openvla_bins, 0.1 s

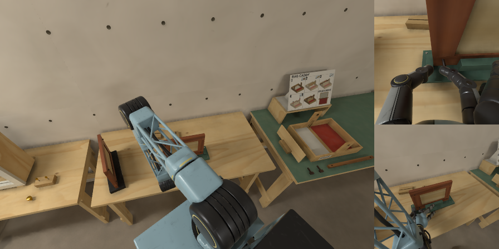R -153 272 1257, -15 -20 97, 99 -7 14, 13, tips 0 -19 176, 30 125 157, 0 16 178, -30 123 159. Camera 1178, 0 -67 -74

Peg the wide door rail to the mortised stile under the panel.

128 127 128 128 128 128 23 128 128 128 128 128 128 128 128 128 128 128 128
